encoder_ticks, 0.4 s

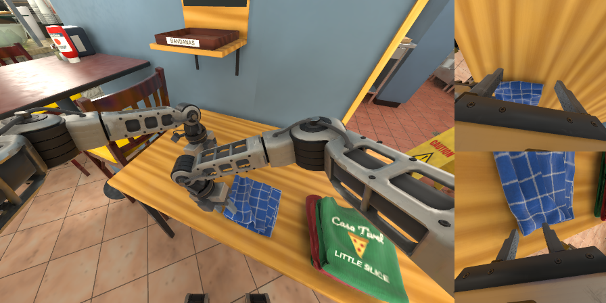R joints 78 -7 -111 80 -95 97 -73, 336 4 41, -8 -47 -88, -27 -84 47, 46. L joints 79 25 -94 77 -83 73 112, 481 64 87, -13 -24 -96, 88 -47 0, 100. Torso joints 446. Base. Head 0 45. Camera 121 0 521, 71 0 -71, 0 -100 0
2932,1968,788,2954,972,3153,1215,46,2948,2330,973,2924,1106,2873,3321,100,446,0,0,2048,2048,2560

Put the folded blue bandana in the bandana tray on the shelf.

2919,1977,774,2959,959,3138,1218,46,2947,2330,973,2924,1106,2873,3321,100,446,0,0,2048,2048,2560
